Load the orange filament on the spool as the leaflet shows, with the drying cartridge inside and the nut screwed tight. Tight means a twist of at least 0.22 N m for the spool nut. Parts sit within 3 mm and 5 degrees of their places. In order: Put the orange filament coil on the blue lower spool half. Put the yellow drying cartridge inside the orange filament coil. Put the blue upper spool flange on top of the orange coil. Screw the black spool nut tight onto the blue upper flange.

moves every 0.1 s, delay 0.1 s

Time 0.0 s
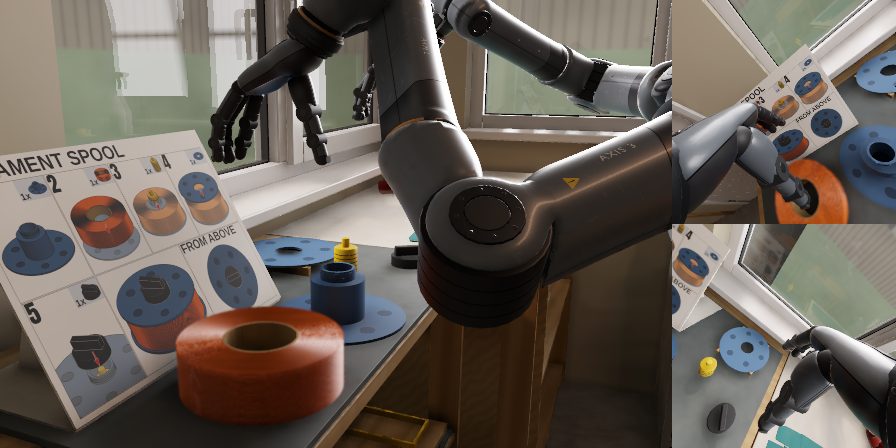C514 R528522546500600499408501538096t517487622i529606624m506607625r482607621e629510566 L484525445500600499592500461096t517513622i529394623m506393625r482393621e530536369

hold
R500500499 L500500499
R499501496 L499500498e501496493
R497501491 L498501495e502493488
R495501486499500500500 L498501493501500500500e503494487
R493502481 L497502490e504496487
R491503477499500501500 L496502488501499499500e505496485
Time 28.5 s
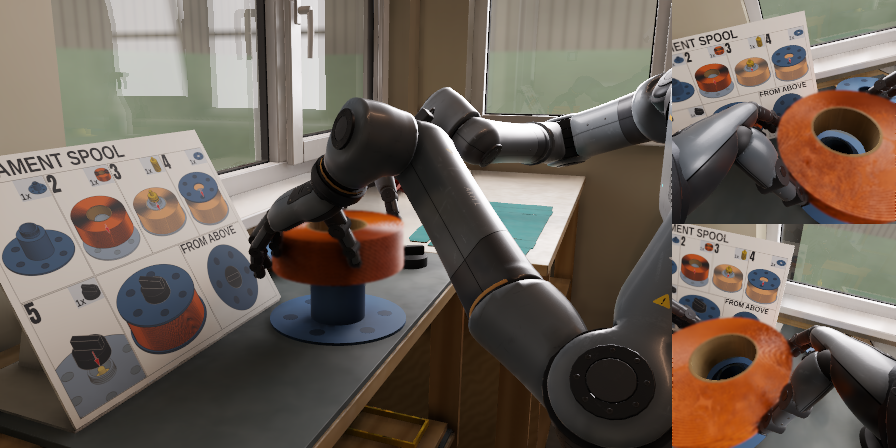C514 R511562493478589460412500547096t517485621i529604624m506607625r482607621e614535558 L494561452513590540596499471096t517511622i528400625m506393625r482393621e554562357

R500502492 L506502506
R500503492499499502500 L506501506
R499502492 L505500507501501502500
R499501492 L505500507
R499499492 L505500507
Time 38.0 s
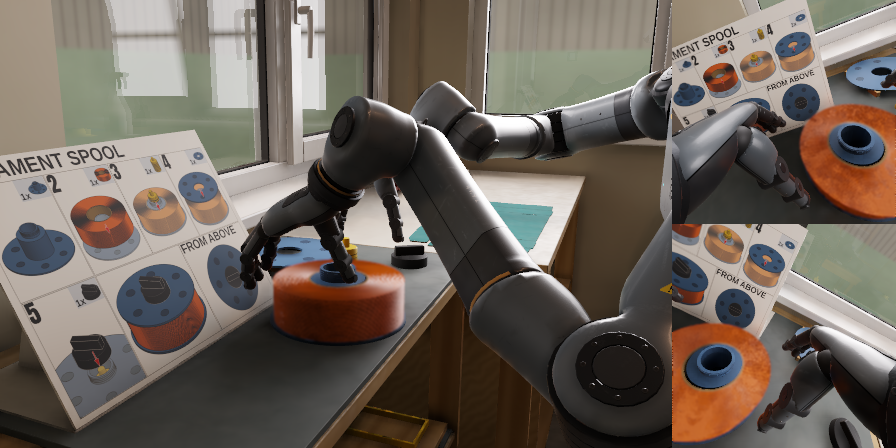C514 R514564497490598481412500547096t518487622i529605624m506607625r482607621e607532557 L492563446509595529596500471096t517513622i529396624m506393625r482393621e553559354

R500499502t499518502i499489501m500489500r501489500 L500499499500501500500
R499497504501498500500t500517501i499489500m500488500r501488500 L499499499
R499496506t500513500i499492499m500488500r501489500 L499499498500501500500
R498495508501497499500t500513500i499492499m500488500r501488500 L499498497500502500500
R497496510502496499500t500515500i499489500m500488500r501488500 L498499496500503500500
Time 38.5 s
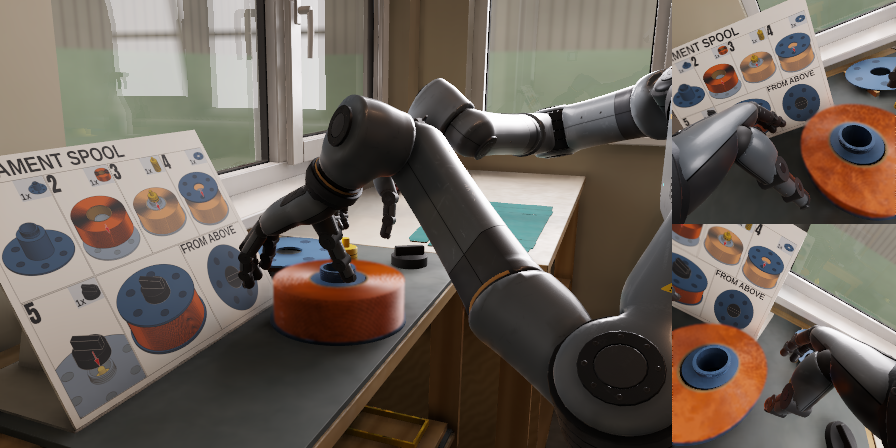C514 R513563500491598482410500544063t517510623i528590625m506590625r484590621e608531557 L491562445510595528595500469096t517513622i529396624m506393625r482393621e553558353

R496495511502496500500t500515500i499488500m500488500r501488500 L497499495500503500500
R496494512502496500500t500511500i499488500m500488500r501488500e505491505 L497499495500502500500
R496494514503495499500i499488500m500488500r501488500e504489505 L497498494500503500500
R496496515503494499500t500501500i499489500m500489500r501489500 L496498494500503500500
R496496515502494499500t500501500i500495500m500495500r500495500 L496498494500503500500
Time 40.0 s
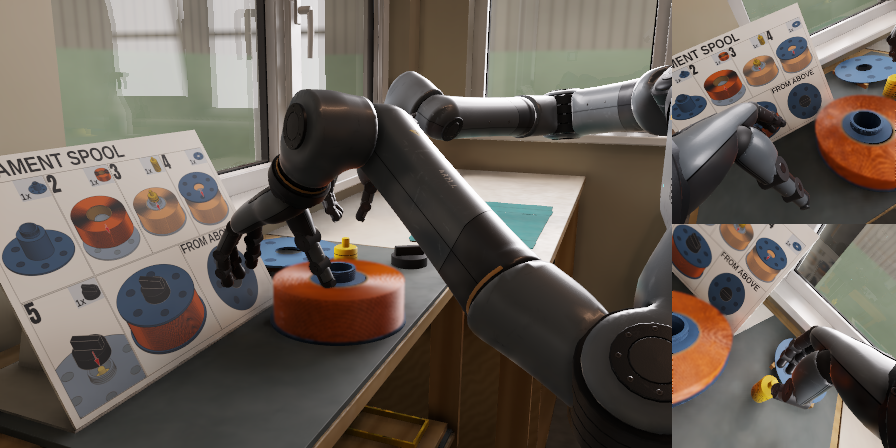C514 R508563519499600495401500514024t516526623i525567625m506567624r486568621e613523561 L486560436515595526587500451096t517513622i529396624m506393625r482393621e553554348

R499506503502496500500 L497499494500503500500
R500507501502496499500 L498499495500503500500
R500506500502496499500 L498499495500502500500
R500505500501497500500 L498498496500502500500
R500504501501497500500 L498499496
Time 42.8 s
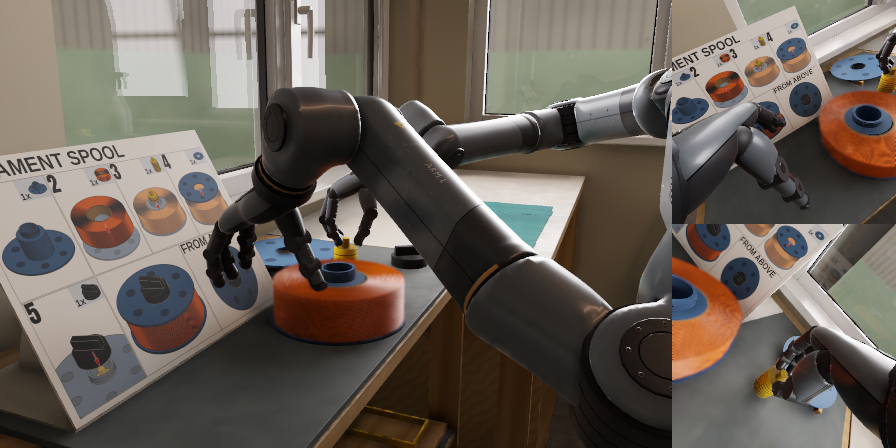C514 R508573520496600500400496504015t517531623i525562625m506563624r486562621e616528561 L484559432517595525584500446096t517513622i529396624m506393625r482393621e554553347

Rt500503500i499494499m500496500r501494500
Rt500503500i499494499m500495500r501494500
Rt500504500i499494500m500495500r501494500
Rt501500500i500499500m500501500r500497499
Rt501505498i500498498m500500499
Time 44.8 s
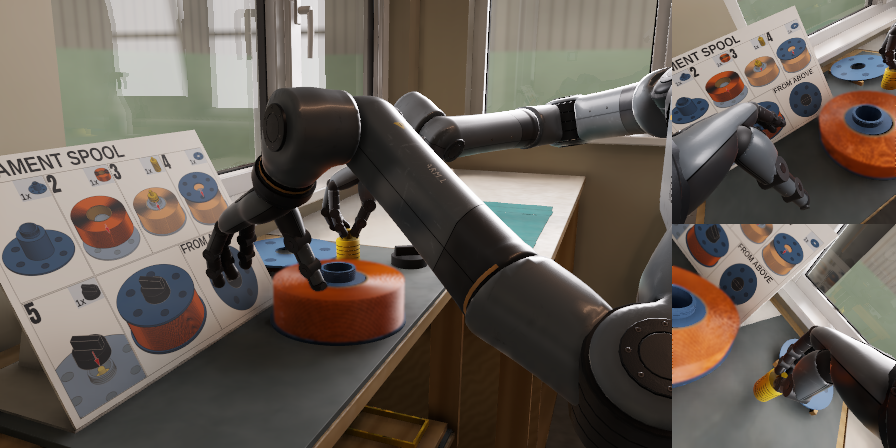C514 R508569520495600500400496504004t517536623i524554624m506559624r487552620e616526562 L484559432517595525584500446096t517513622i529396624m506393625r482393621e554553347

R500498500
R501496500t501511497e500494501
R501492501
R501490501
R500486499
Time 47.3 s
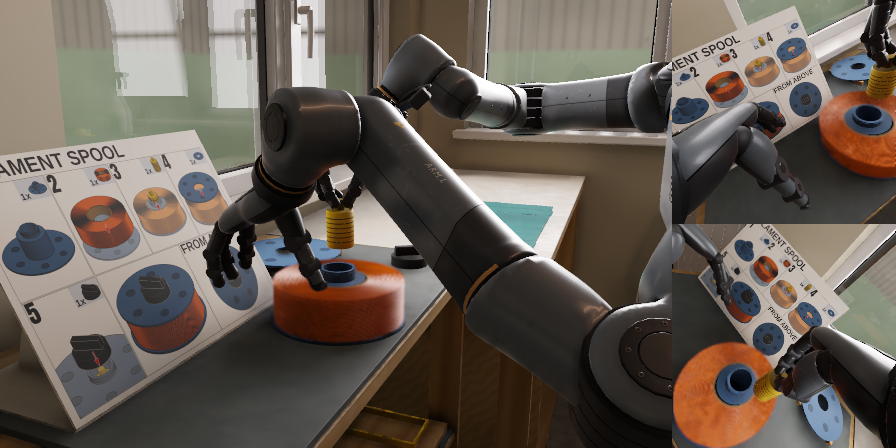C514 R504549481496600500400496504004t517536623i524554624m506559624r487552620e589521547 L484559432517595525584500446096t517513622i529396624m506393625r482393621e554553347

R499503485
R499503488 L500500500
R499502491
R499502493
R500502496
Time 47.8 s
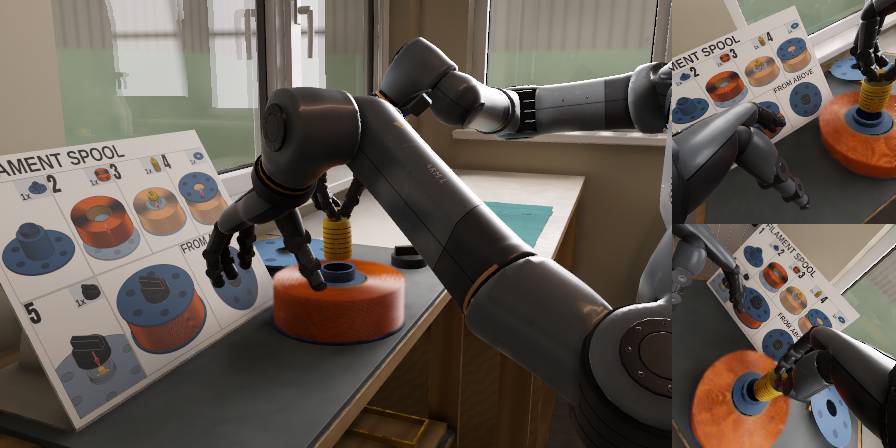C514 R504550474496600500400496504004t517536623i524554624m506559624r487552620e585521544 L484559432517595525584500446096t517513622i529396624m506393625r482393621e554553347

R501502498
hold
hold
hold
R501500499
R501501499501500501500
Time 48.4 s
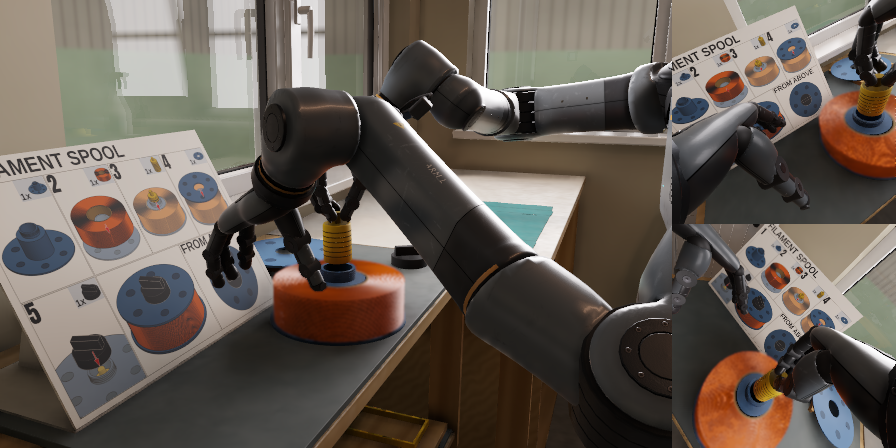C514 R504551473496600500400496504004t517536623i524554624m506559624r487552620e585522544 L484559432517595525584500446096t517513622i529396624m506393625r482393621e554553347

R501502498
R500502498502500501500
R500502498
R500502498
R500502500
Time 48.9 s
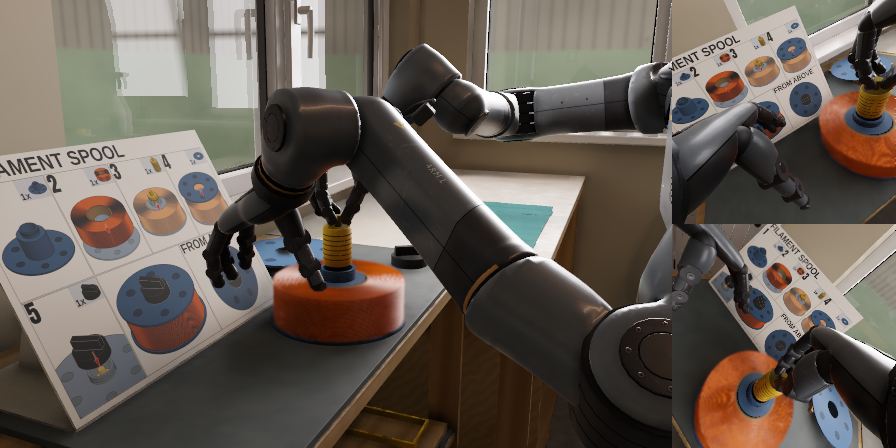C514 R504552472494600502400494504004t517536623i524554624m506559624r487552620e584522543 L484559432517595525584500446096t517513622i529396624m506393625r482393621e554553347

R501502501
R501503501
R501503500
R500503500
R500503500
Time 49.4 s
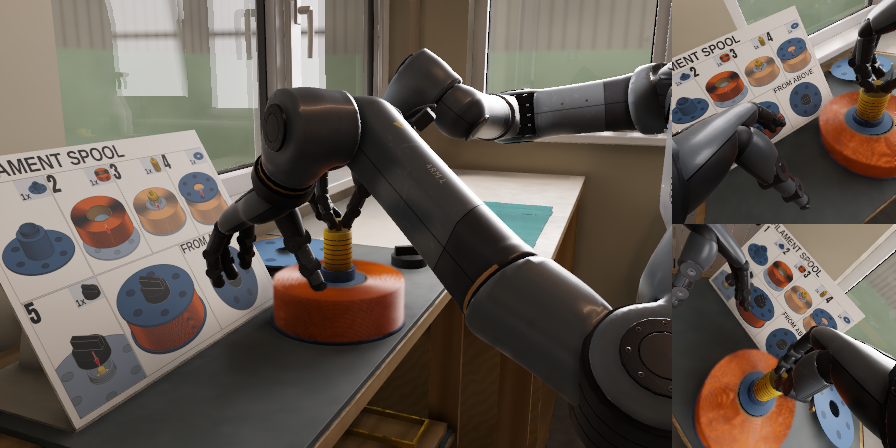C514 R504554472494600502400494504004t517536623i524554624m506559624r487552620e585523543 L484559432517595525584500446096t517513622i529396624m506393625r482393621e554553347

R500503500
R500502500m500494498
R500501500
hold
hold
hold
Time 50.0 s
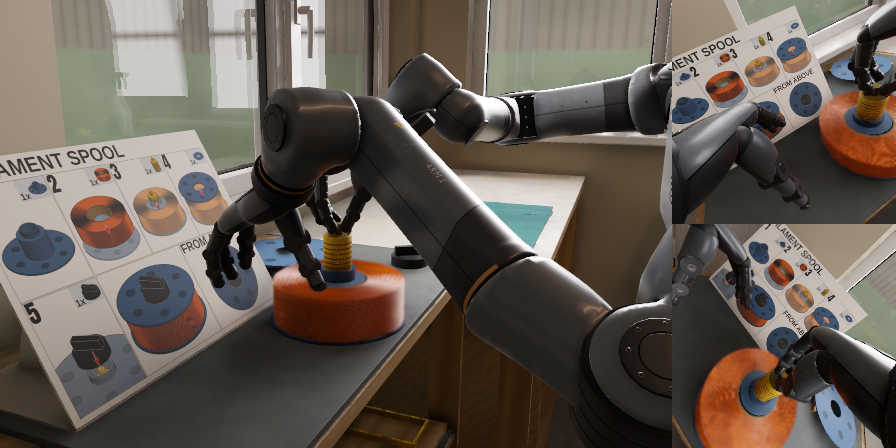C514 R504555472494600502400494504004t517536623i524554624m506559625r487552620e585524543 L484559432517595525584500446096t517513622i529396624m506393625r482393621e554553347

R500501500
R501502499
R501503499
R501504499
R501506500e501499501
R501508500
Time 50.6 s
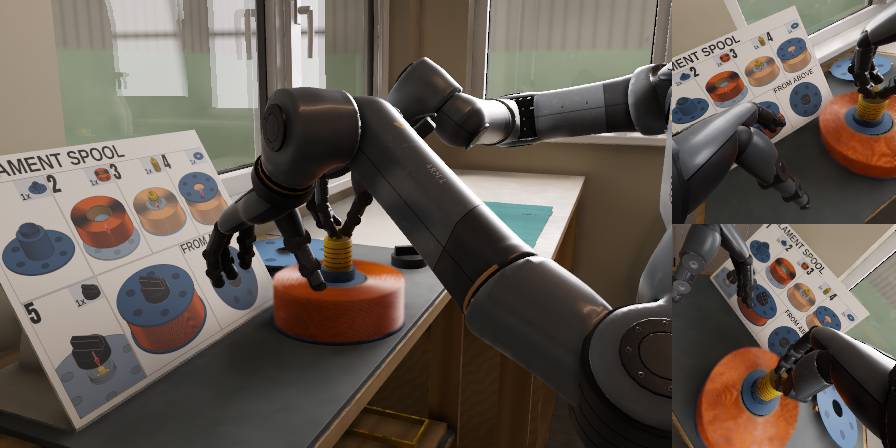C514 R504557472494600502400494504004t516536623i524554624m506559625r487552620e585524543 L484559432517595525584500446096t517513622i529396624m506393625r482393621e554553347

R500509501
R499510500
R499510500
R500509500
R501509500
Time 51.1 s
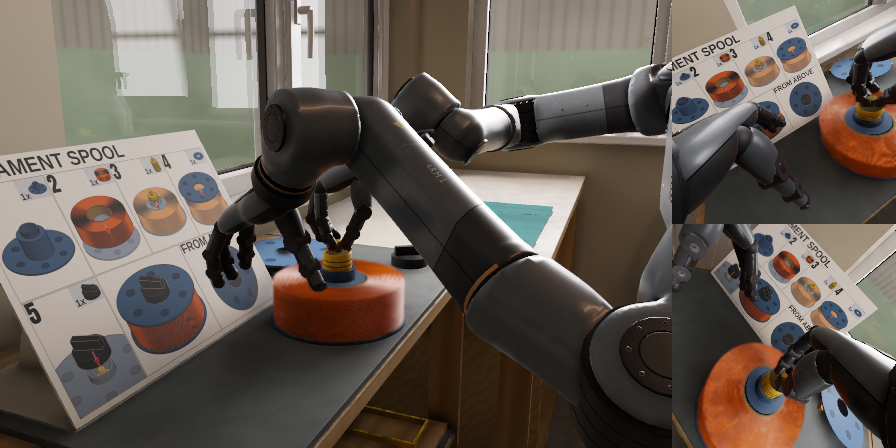C514 R504562472494600502400494504004t516536623i524554624m506559625r487552620e585526543 L484559432517595525584500446096t517513622i529396624m506393625r482393621e554553347

R501509500
R501509500
R500508500t501510497m500493497
R500507500
R500505500
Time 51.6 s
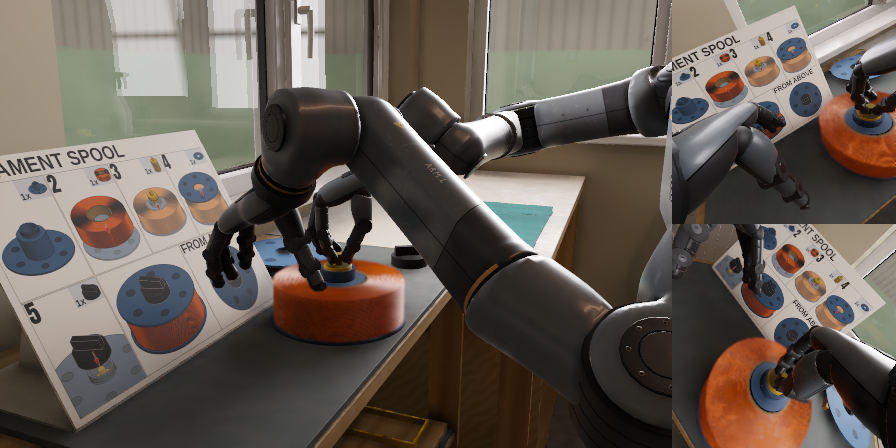C514 R504567472494600502400494504004t516536623i524554624m506558625r487552620e586529543 L484559432517595525584500446096t517513622i529396624m506393625r482393621e554553347

R500504500
R500502499
R500501499
hold
hold
hold
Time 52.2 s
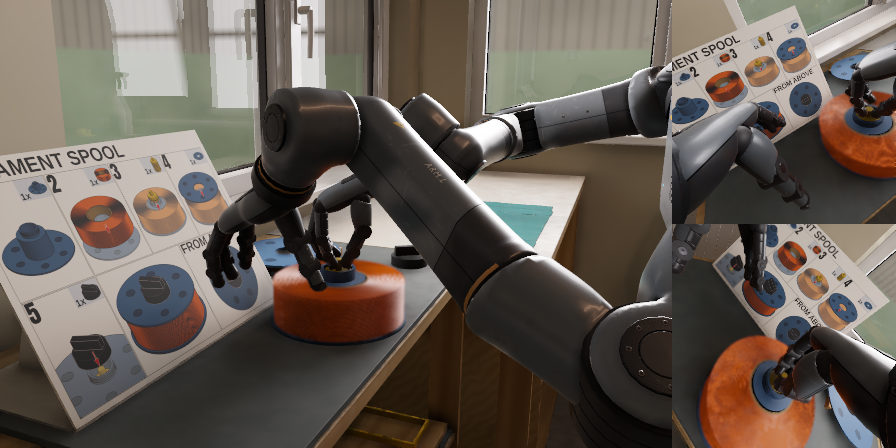C514 R504568472494600502400494504004t516536623i524554624m506558625r487552620e586529543 L484559432517595525584500446096t517513622i529396624m506393625r482393621e554553347

Rt500505498i500497499m500497498
Rt501500500i500500501m500499500
Rt500499500i500501500m500501500r500501500
Rt500499500i500502500m500502500r500502500
Rt500498500i500503500m500502500r500503500
R500500500501500500500t500498500i500503500m500503500r500504500
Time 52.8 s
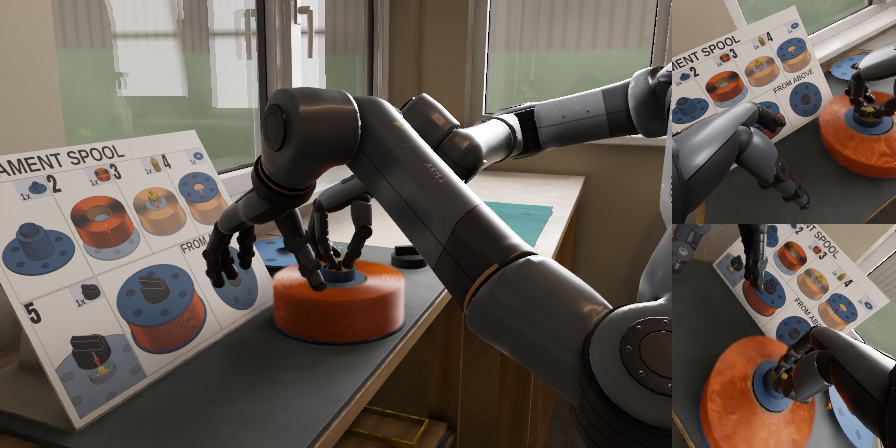C514 R504568472494600502400494504008t516534623i524556625m506561625r487553620e586529543 L484559432517595525584500446096t517513622i529396624m506393625r482393621e554553347

Rt500492500i501510500m500507500r499512500
Rt501490500m500505500r499512500
Rt501489500i501509500
Rt501490501
R502500499t501490501
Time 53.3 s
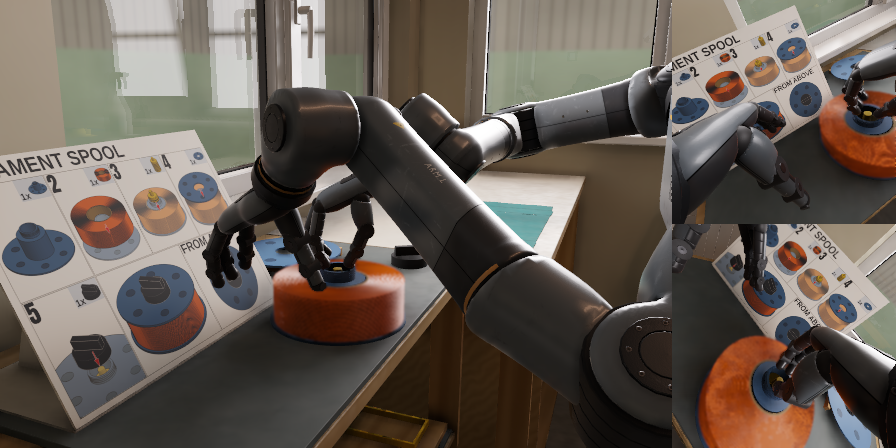C514 R504568472494600503400494504019t516530622i525565625m506566625r486566620e586529543 L484559432517595525584500446096t517513622i529396624m506393625r482393621e554553347

Rt501490502
R502500500
hold
R502498500
R502495500
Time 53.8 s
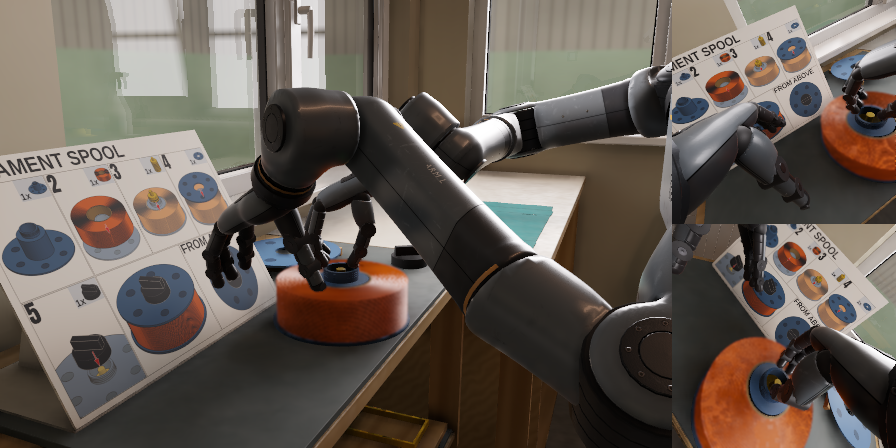C514 R504568472494600503400494504025t518525623i525567624m506566625r486567620e586529543 L484559432517595525584500446096t517513622i529396624m506393625r482393621e554553347

R502492500t499496501
R500489500t499505500
R500488500t499507499
R500487500
R500489501t500503500
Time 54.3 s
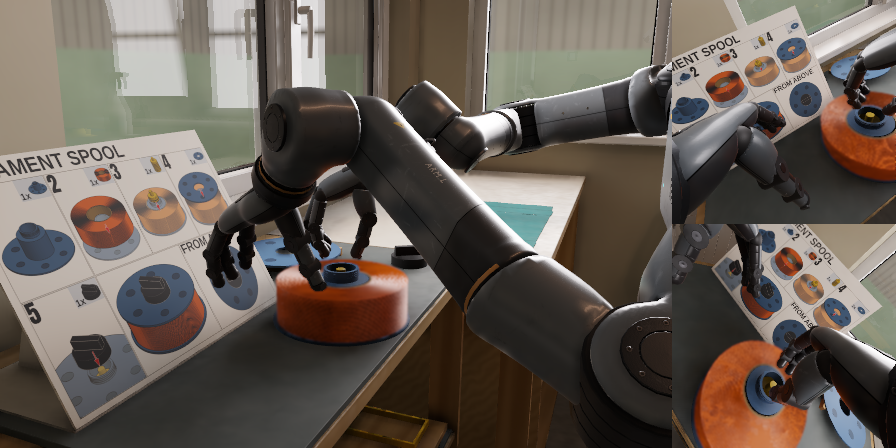C514 R504563472494600503400494504025t517525624i525567624m506566625r486567620e586527543 L484559432517595525584500446096t517513622i529396624m506393625r482393621e554553347

hold
hold
hold
hold
R502500503t500495500i500505501m500506500r499506501 L501499502t500495502i500504501m500505500r500505500
R504499508t500489500i501510501m500511500r499511501e506496507 L502498506
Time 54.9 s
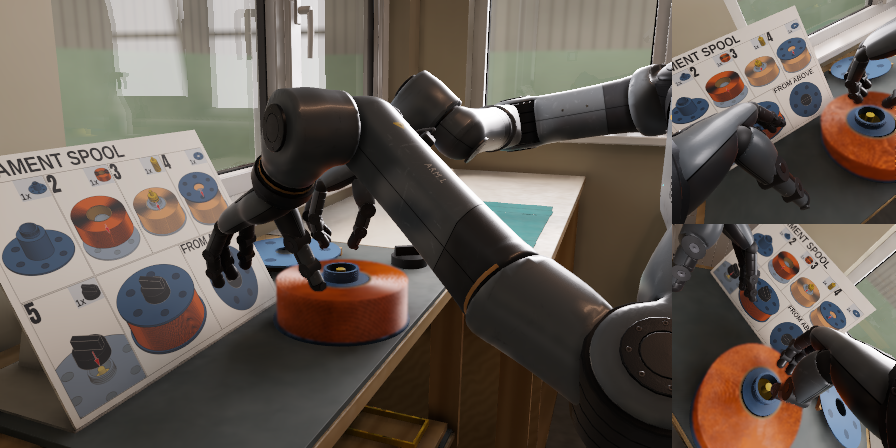C514 R504561472494600503400494504024t517527624i525567624m506567625r486567620e586526543 L484559432517595525584500446096t517513622i529396624m506393625r482393621e554553347

R507497515499501500500t500484500i501515500m500516500r499513501 L504497512t500496501i500504500m500505500r500505500
R509496522t500482500i502517500m500517500r499514500 L507496517500499500500t500497501i500498499m500500501r500504500
R511497530499501500500t500482499i502517499m500518499r499516500 L510495521t500491502i500498499m500501500
R513497537499502500500t500483500i502516500m500517500r498517499 L513494525499499500500t500498500i501495498m500502500
R515497542499502500500m500511500r499514499 L514494530499499500500t500496501i501496499m500501500
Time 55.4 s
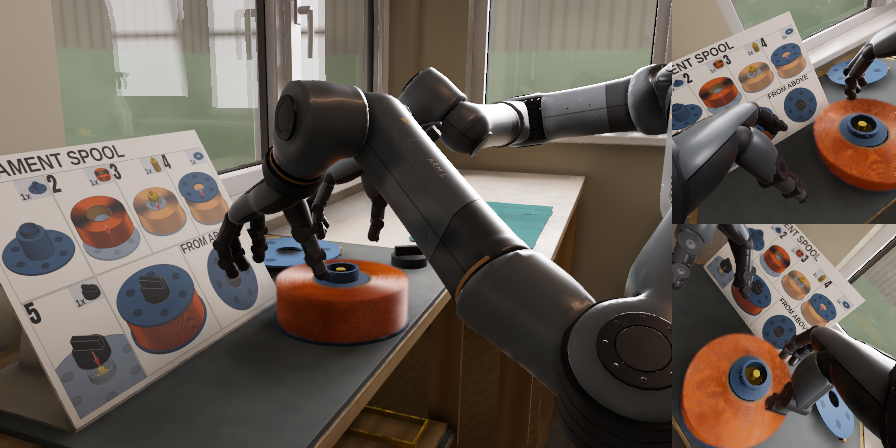C514 R508559484494600502400494506071t517503624i528591625m506591625r484589622e596525552 L487557440516595525585500447086t517504624i528405627m506398625r483401621e550553351

R516497545499502500500e538490524 L514493535500499501500t500487501i500502500m500503500
R518496548499502500500r500503500 L514494538500498501500t501476501i500509501m500506500
R519495549499503499500 L515495540499498500500t501480501i500507501
R517496550498503499500 L515495542499498500500t500514498i501491497m500499500
R514498550498503500500 L514496543i501487497
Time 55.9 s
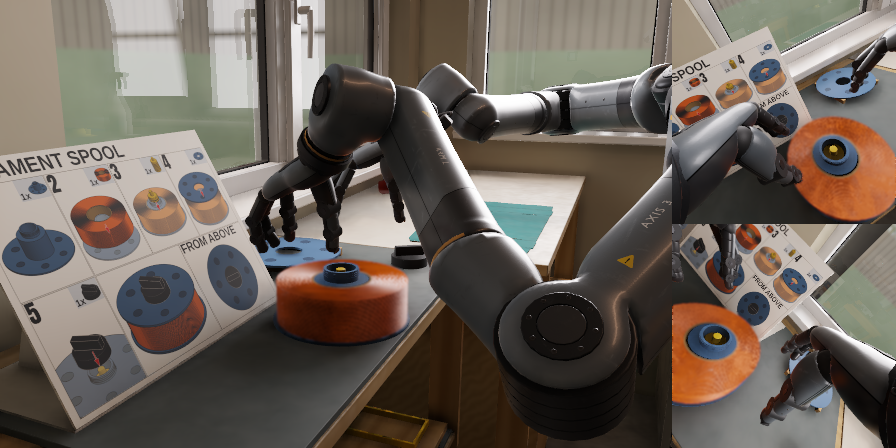C514 R518557508494600500401494510088t516494624i528599625m506599625r483599621e619519564 L495554460515596524586499449057t518483626i527415628m506404625r483401621e541553365

R512499551498503500500 L513498544500498500500i501488497
R511499551498504500500e535480506 L512498545500498501500i501493498
R508500551498504500500 L510500543499498501500i501494498
R504501548498504500500 L508501541499498501500i501495498
R501502544498504500500 L504503540500498500500i501495498
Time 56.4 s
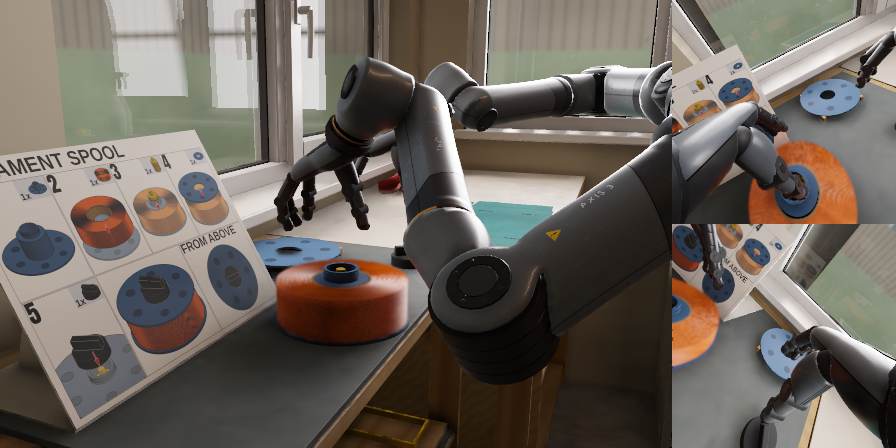C514 R523557536494600496402494517088t516494624i528599625m506599625r483599621e636511566 L501553483514596523588499452085t517505624i528406627m506401625r483401621e534552384

R499503540498504500500 L500504539500497500500
R496505536498504500500 L498505537500497501500
R493506533498504500500 L496506534500498501500
R490506529498504500500 L492508531500498501500i500496498
R487506526499504500500 L487508528499497501500i500496498
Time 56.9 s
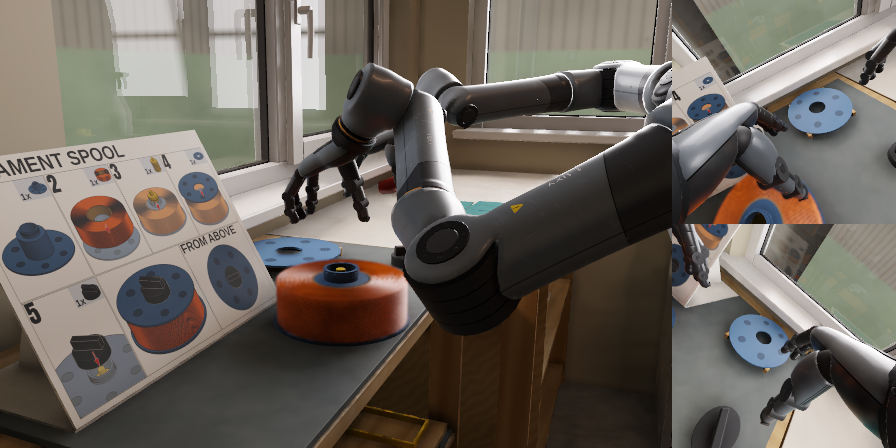C514 R521560556494599492403496524087t516494624i528599625m506599625r483599621e637511566 L500556503512597523590499456086t517505624i528405627m506401625r483401621e533549401

R483508522499504500500 L483508523i500496498
R481509520498505500500 L481509519500497500500i500496498
R480510517498505500500 L480510516500497501500i500496498
R479509514498504500500 L480510515500497501500i500496498
R479509512498504500500 L480510512500498501500i500496498
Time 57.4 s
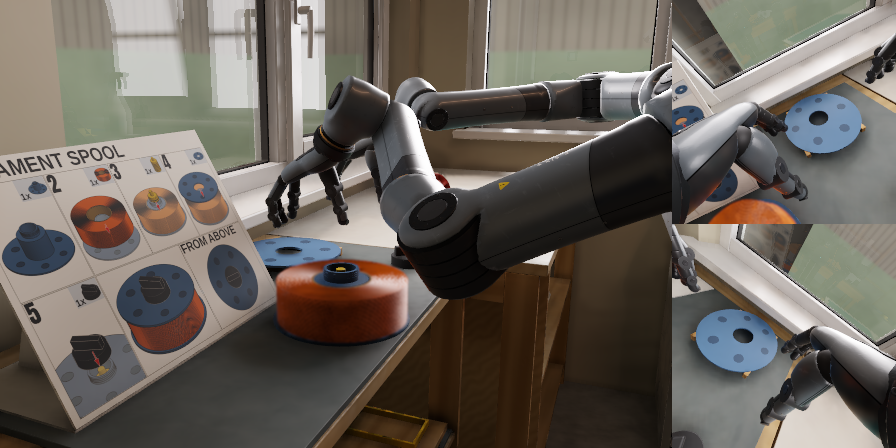C514 R511564566493599489405497532087t516494624i528599625m506599625r483599621e627517566 L491561515510597521592499461086t517505624i528406627m506401625r483401621e533544412

R480510510499504501500 L479509510500498501500i500495498
R481510507499504501500 L479510507500497501500
R481509505498504500500 L480509507500497500500e500491511
R482508504498504500500 L481510506499497500500
R484507503499503501500 L482509505499498501500
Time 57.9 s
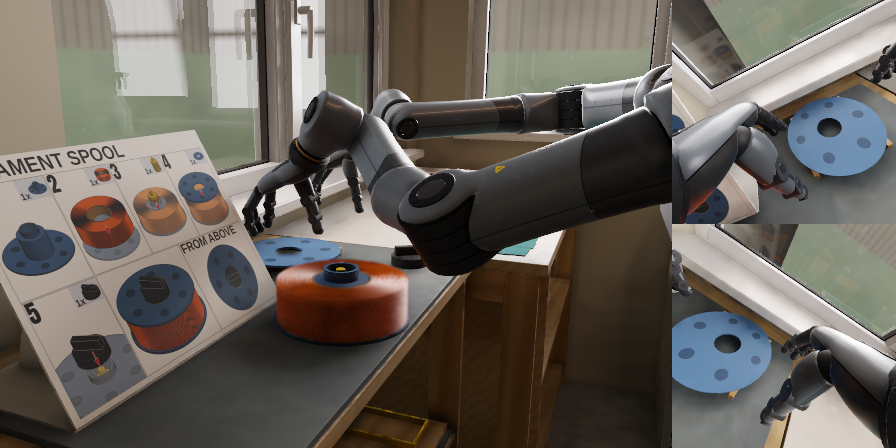C514 R500569571493599485408499538087t516494624i528599625m506599625r483599621e616522563 L479566520509597521594499465086t517505624i528405627m506401625r483401621e533540419

R487507503499503501500e487501496 L485509504500498501500
R489506502499503500500e487500496 L487508502500498501500
R490506501499503500500e491504495 L490507502500498501500
R492507500498503500500 L491507501500498501500
R494507501499503501500 L493507500
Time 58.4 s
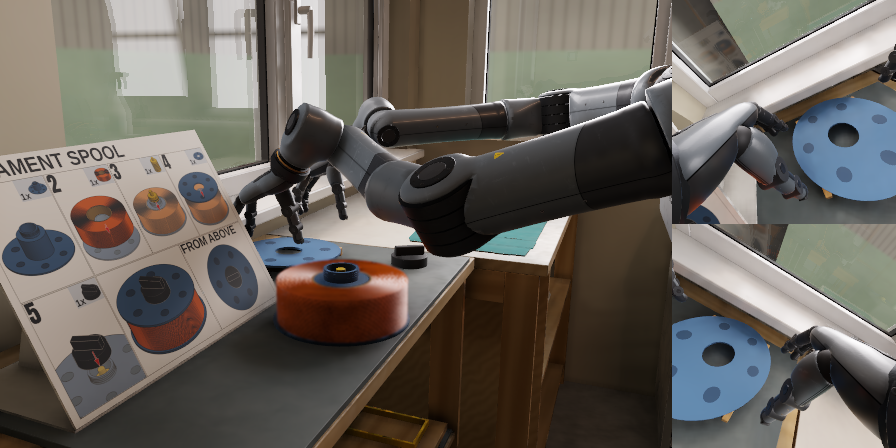C514 R494573572492598483410500543087t516494624i528599625m506599625r483599621e610524560 L472571522507598520595499468086t517505624i528405627m506401625r483401621e534538424

R496506500499502501500 L494507500499499500500
R497506500499502500500 L496506500499498500500
R497505500499502500500 L498505501
R498504500 L498504500
R499503500500501500500 L499503499
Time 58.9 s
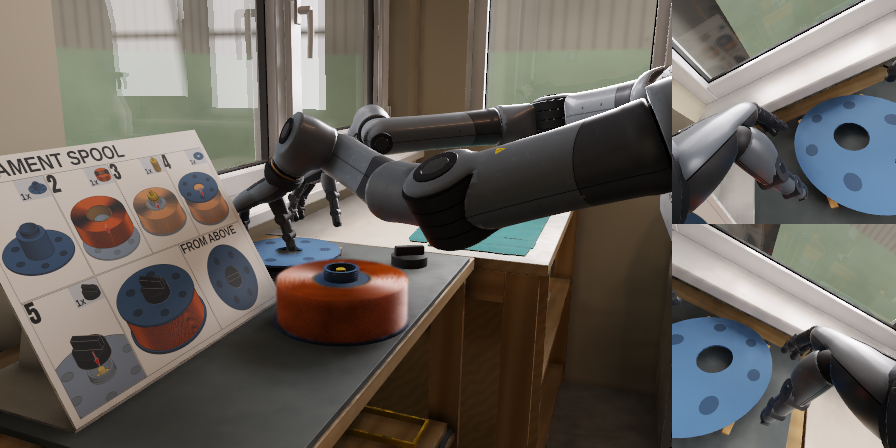C514 R491576572490598481412500547087t516494624i528599625m506599625r483599621e608526559 L470574522507598519596499471086t517505624i528405627m506401625r483401621e535537426

R499502500 L500502499500499501500
hold
L500501500500500500500
hold
R500500499
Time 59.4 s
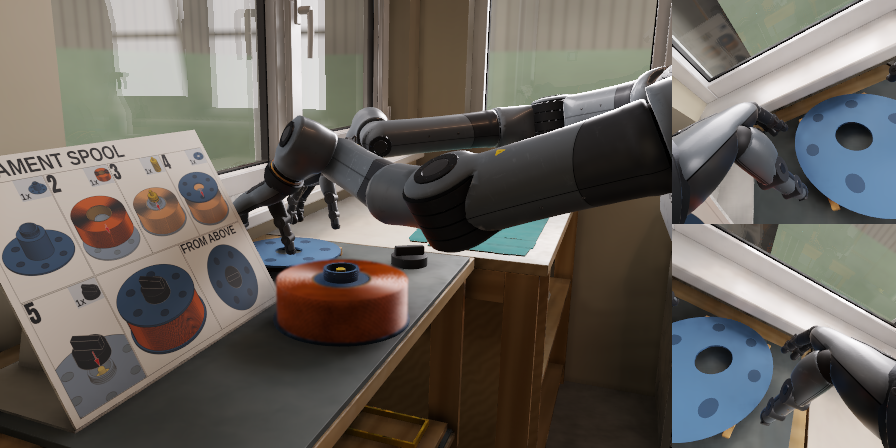C514 R491577572490598481412500548087t516494624i528599625m506599625r483599621e608526559 L469575521506598519596500471086t517505624i528405627m506401625r483401621e535538426

hold
hold
R501502500 L500501500
R501504500 L500503500
R500507500 L500506500
R500509500499501500500 L500509500
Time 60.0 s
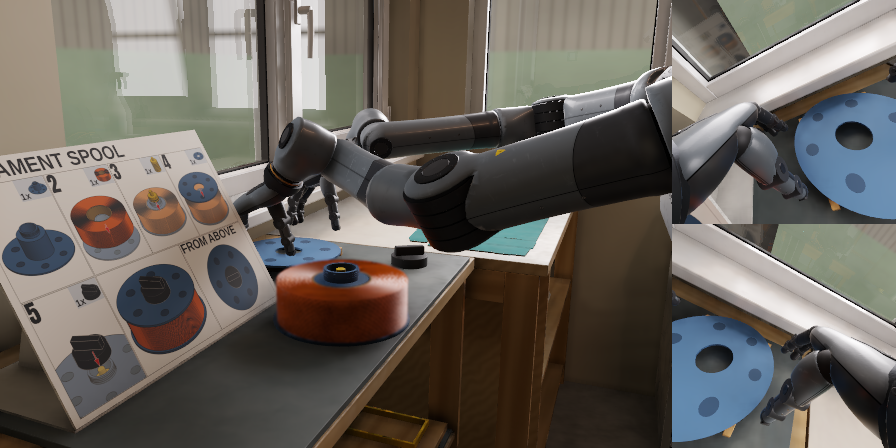C514 R491578572490598482412500548087t516494624i528599625m506599625r483599621e608527559 L469576522506598519596500471086t517505624i528405627m506401625r483401621e536538426

R500511500 L500511500
R500510500 L500511500
R500509499 L500510501
R500508499 L500509501
R500507499 L500507501500499500500
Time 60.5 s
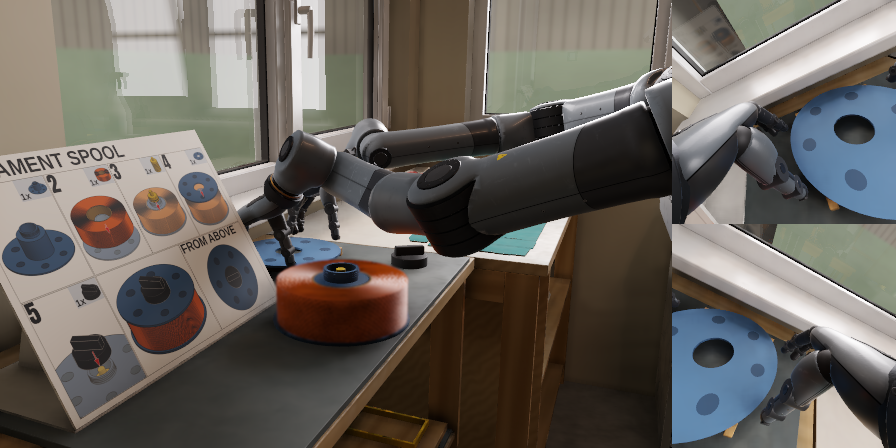C514 R491584571490598481412501548087t516494624i528599625m506599625r483599621e607529558 L469582522506598519596500471086t517505624i528405627m506401625r483401621e537540427

R500505499 L500505501
R499503498
R499502498 L501501500
hold
R500500499 L500500500
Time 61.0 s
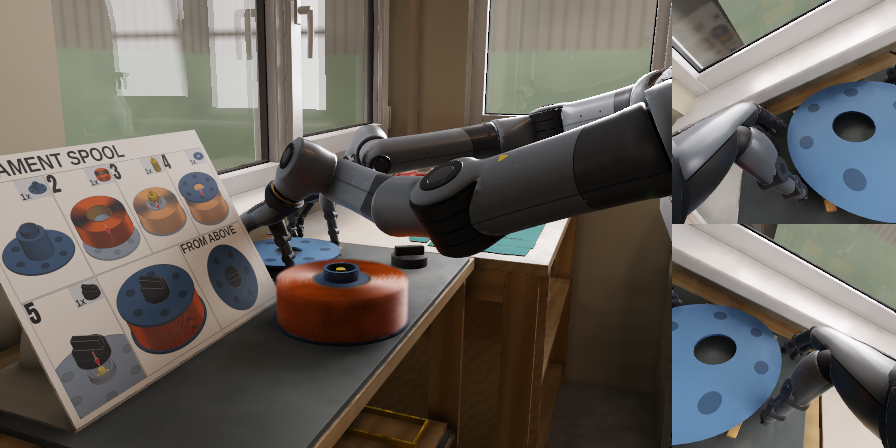C514 R491586571490598481412501548087t516494624i528599625m506599625r483599621e607530557 L470584522506598519596500472086t517505624i528405627m506401625r483401621e538540428

R500499498 L500500502
R500499497 L501501503
R500499498 L501500502
R500499498 L501499502i500496498
R499499497 L501499503i501495498
